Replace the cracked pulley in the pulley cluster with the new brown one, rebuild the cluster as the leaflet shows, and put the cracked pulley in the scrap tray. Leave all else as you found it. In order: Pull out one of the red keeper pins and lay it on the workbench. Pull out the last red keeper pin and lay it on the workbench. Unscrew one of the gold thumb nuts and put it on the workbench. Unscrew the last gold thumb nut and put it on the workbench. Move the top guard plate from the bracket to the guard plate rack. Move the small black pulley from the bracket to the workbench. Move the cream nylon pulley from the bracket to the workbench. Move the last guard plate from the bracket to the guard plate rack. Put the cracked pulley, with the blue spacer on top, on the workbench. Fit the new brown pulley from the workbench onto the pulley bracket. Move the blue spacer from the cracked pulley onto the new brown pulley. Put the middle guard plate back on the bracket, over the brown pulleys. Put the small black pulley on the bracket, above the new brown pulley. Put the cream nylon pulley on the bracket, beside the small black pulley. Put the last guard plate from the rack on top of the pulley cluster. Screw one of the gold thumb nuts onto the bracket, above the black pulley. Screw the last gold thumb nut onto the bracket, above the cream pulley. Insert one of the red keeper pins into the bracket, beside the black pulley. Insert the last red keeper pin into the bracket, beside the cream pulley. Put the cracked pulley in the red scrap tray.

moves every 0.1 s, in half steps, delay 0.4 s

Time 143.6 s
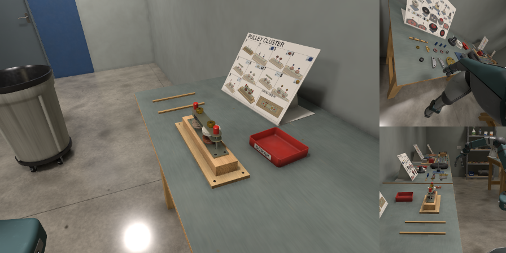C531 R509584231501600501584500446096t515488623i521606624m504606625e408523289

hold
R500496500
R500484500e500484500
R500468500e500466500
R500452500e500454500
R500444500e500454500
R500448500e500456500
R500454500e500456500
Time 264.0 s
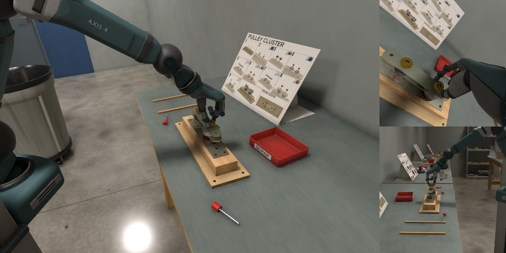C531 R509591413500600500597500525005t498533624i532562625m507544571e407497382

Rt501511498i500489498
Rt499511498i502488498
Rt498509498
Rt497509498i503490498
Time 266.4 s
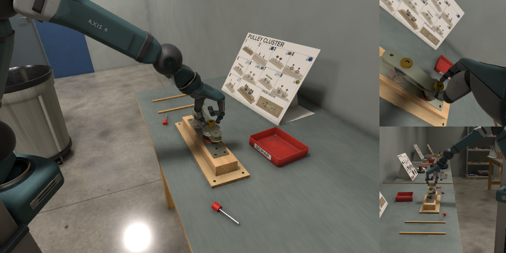C531 R509591413500600500597500525014t516527624i515568625m507544571e407497382

Rt496511498i505489498
Rt495512498i506489498
Rt495513498i505488497
Rt497513498i504488497
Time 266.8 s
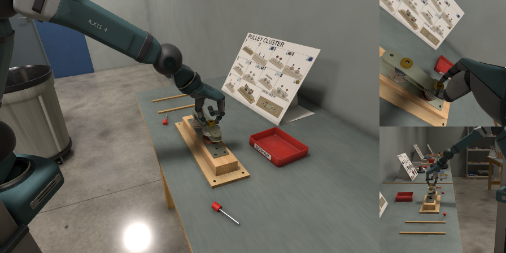C531 R509591413500600500597500525010t514530624i516566625m507544571e407497382

Rt498513498i502488497
Rt500513498i500488497
Rt496502500i503498500
Rt495499500i505501500
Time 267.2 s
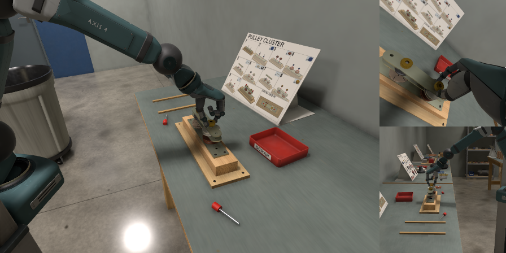C531 R509591413500600500597500525007t507532624i524563626m507544571e407497382

Rt496497500i504503500
Rt502494500i499506500
Rt509492500i491508500
Rt515492500i485507500
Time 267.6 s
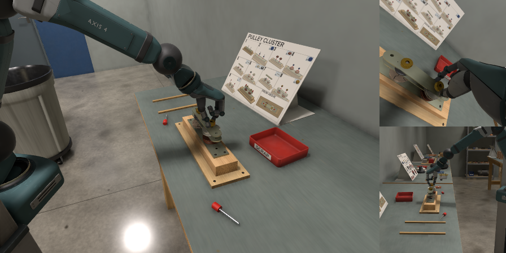C531 R509591413500600500597500525002t501535624i529560625m507544571e407497382

Rt515494500i486505500
Rt510501499i492498499
Rt504507499i497492499
Rt501512498i500488498
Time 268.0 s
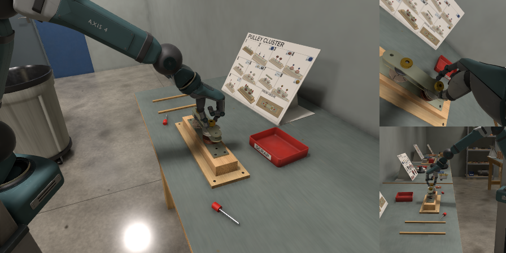C531 R509591413500600500597500525012t505529624i526567625m507544571e407497382

Rt498511498i501489498
Ri502490498
Rt496510498i503490498
Rt496510497i505489497
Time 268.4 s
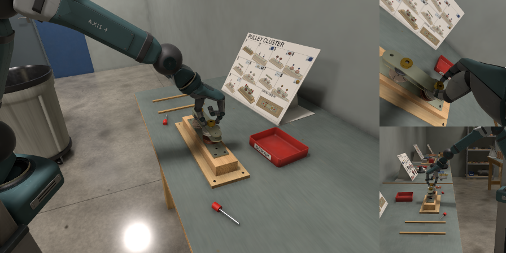C531 R509591413500600500597500525012t517529624i515566625m507544571e407497382

Rt495511497i505489497
Rt495512498i505488497
Rt496513498i504488497
Rt498514498i503488497
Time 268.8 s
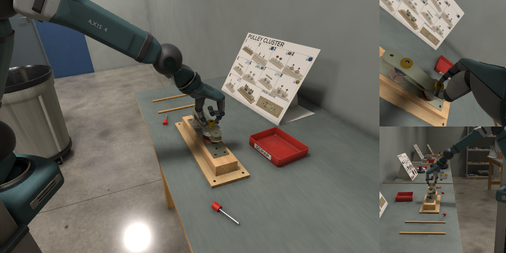C531 R509591413500600500597500525010t513530624i517565626m507544571e407497382

Rt499513498i501488497
Rt496503500i503497500
Rt495500500i504500500
Rt495498500i504502500
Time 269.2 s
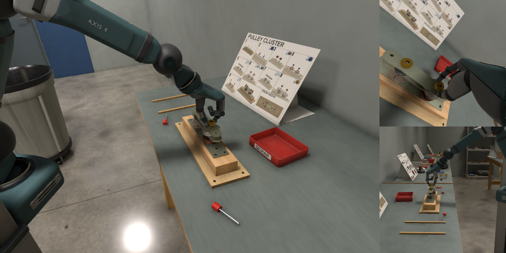C531 R509591413500600500597500525006t506533624i525562625m507544571e407497382

Rt499496500i501504500
Rt506493500i494507500
Rt513492500i487508500
Rt516493500i484506500
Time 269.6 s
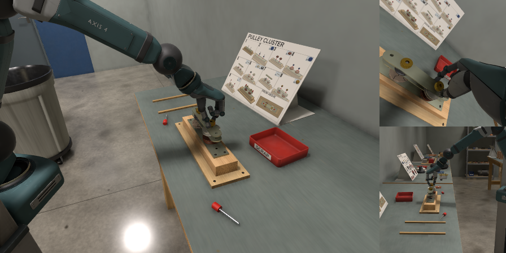C531 R509591413500600500597500525003t499534624i531561625m507544571e407497382

Rt512498500i489501500
Rt507505499i496495499
Rt502510498i500489498
Rt501512498i502488498
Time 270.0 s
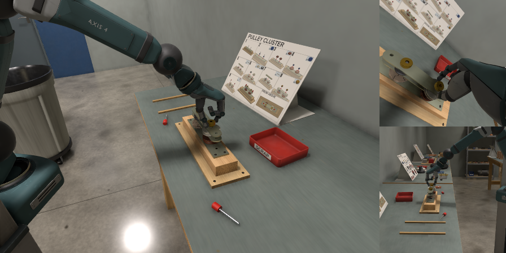C531 R509591413500600500597500525014t507528624i522568625m507544571e407497382

Rt498510498
hold
Rt497510497i503490497
Rt497510497i504490497
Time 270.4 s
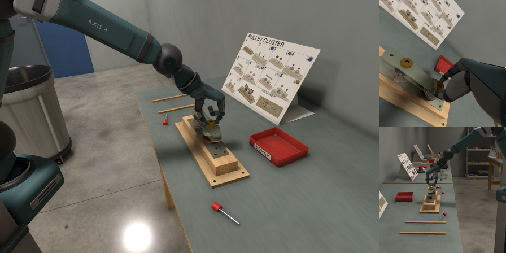C531 R509592413500600500597500525011t516529624i515566625m507544571e407497382

Rt496511497i504489497
Rt497511498i504489498
Rt498511498i503489497
Rt498511498
hold
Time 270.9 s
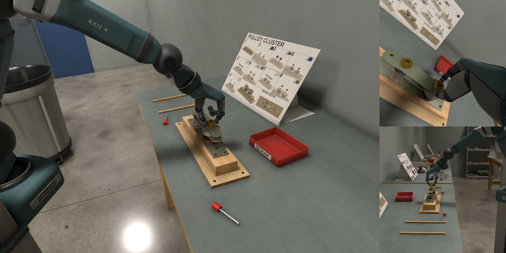C531 R509591413500600500597500525010t513530624i518565625m507544571e407497382

Rt497499500i502501500
Rt497497500i504504500
Rt498496500i502504500
Rt502496500i498504500
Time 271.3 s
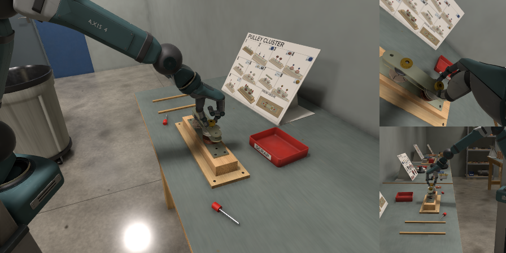C531 R509591413500600500597500525007t508531624i523563625m507544571e407497382

Rt507495500i492504500
Rt511496500i489503500
Rt510499500i492501500
Rt506504499i496496499
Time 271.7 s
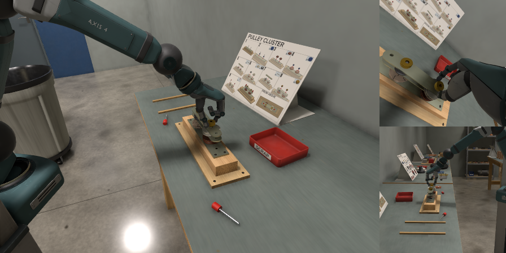C531 R509591413500600500597500525011t504530624i526566625m507544571e407497382

Rt503509499i500491499
Rt501512498i501488498
Rt498510498i501489498
hold
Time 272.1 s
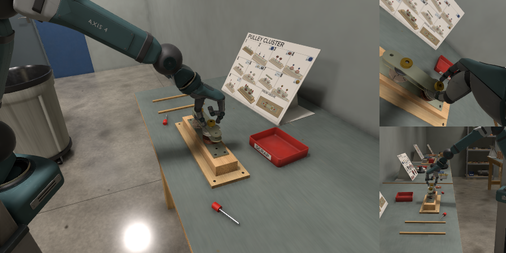C531 R509591413500600500597500525017t514525624i516570625m507544571e407497382

hold
Rt498509498i502491498
hold
Rt498509498i503490498
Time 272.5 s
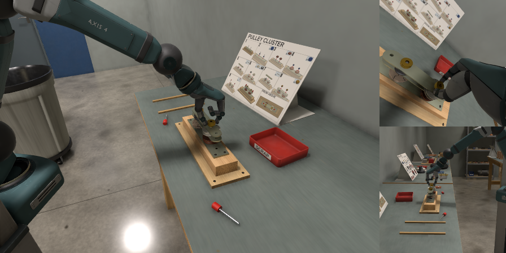C531 R509591413500600500597500525010t516530624i515565625m507544571e407497382

hold
Rt498509498
hold
Rt499499500i500501500
